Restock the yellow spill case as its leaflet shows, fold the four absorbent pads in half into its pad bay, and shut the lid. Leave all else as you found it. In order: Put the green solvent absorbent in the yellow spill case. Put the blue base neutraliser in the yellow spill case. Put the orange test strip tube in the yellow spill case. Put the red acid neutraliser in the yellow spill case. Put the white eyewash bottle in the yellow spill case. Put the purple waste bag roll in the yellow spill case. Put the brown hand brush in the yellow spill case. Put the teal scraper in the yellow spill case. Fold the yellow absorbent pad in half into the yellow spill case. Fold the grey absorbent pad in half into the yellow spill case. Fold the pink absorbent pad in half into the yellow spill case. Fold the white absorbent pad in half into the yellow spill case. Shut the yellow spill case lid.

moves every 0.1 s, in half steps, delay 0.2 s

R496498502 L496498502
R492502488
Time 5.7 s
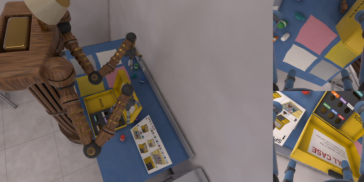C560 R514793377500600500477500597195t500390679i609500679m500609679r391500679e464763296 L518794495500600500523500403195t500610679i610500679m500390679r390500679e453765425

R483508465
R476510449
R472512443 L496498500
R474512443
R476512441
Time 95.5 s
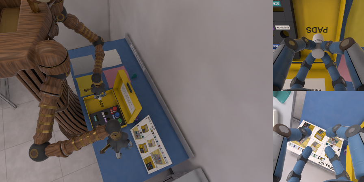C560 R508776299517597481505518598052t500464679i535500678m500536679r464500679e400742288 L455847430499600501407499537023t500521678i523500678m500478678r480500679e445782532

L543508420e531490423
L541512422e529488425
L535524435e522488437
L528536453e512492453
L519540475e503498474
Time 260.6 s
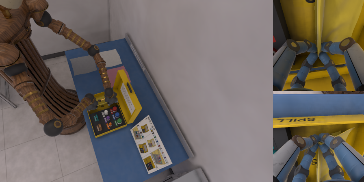C560 R435883414494599514537489592006t500490681i512499684m500516683r487500683e402758325 L484883434507598519407499538014t500518676i515499675m500485675r485500675e436788514

R505498490t500510493i482500491m500480491r519499491 L502498494
R500498498t500510493i480499491 L498498500498500498500
Rm500480490r519500491 L498498502
Rr519500491
hold
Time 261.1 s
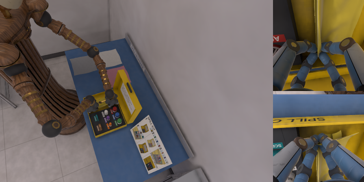C560 R437884410495599513537490592005t500491681i511499684m500515683r489500684e400757324 L485883431507598519407500538014t500518676i515499675m500485675r485500675e435787509

hold
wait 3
R500496504t500510494i482501491m500482490r517500491 L496498502
R504496504t500498498i493501496m500493494r506500497 L494498502t500505501i505501501m500494501r494500501
R506496504t500484499i510501496m500510496r490500496 L492496499t500512502i515501503m500486503r485500503
R504496504t500478499i520501494m500519496r477500495 L492496499t500515503i519500504m500481504r481500504
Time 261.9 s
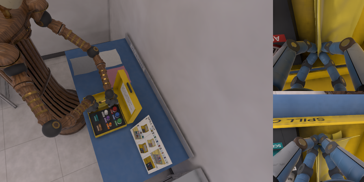C560 R437883411495599513537490592005t500491681i511499684m500516683r489500684e401757324 L485883431508598518407500538014t500518676i515499675m500485675r485500675e435787509

R504496504t500481500i520501494m500521497r473500495 L492496499t500512502i515500503r485500503
R504496504t500487499i521500498m500515500r479500498 L490496499t500506501
R502488504i511500501m500506501r491500500 L492488497i507499502
R500476504498498502500 L494480500i506499502m499497501
R500466504i501500501 L494468502i503500501m500499500
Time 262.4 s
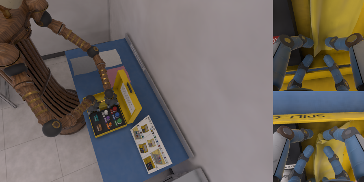C560 R438883411495599514538489592046t500468680i530500677m500534678r467500678e401757324 L484882430507598518407500538048t500534679i531501678m501467678r466500679e435787510

R498458506m500499500 L494462504502500498500i500500499
R495454508e514468501 L494456506i499500500e514482505
R493454508e514468501 L495454510i499500500e514480507
R491458509e510474501 L499458514e511484509
R489464511e510480503 L501464516
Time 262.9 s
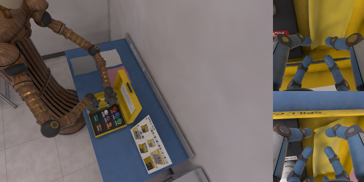C560 R438874412495599514537489592050t500465679i535500679m500535679r465500679e401751322 L483874431506598517408499538050t500535679i535500679m500465679r465500679e437785513

R487472511 L501472514
R489480509 L501480514
R494490506 L499488508
L498494504
hold
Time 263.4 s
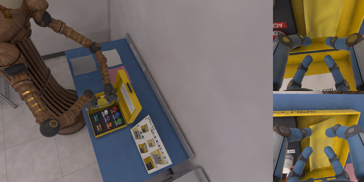C560 R436866414495599513537490592050t500465679i535500679m500535679r465500679e402746321 L484865434507598518408500538050t500535679i535500679m500465679r465500679e440782518

R498498502
R496498506 L498498506
R489498519 L491496519
R479498539 L482496537
R472496558 L472494554
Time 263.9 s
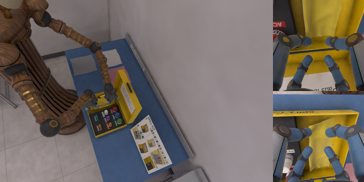C560 R435865414494599513537490592050t500465679i535500679m500535679r465500679e402746322 L483865435507598518407500538050t500535679i535500679m500465679r465500679e440782518

R469496570 L468494566e494514566
R463496578e535530540 L463496574
R461496578e537528545 L463498578
R461494580e537532548 L463498578
R459494581e537536552 L461498578
